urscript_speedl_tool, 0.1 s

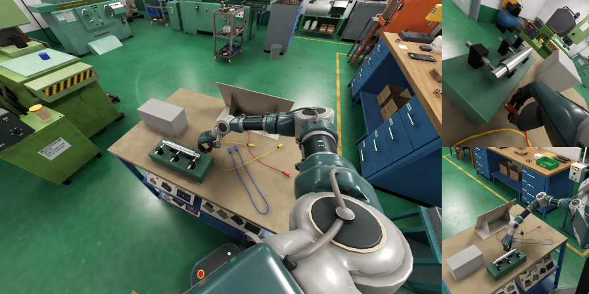R -79 641 474, 0 100 -2, -97 1 24, 10, tips 15 34 124, 24 62 125, 6 58 125, -10 43 56, -22 42 51. Base. Head -30 52. Camera 689, 0 79 61, 100 0 0

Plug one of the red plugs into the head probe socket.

speedl(in_tool([0.013, 0.002, -0.001, 0.00, 0.02, 0.09]), a=5)
rq_move(255)
set_thumb([0.000, 0.000, 0.000])
set_index([0.000, 0.000, 0.000])
set_middle([0.000, 0.000, 0.000])
set_ring([0.000, 0.000, 0.000])
set_little([0.000, 0.000, 0.000])
set_base([0.000, 0.000, 0.00])
set_head([0.00, 0.00])
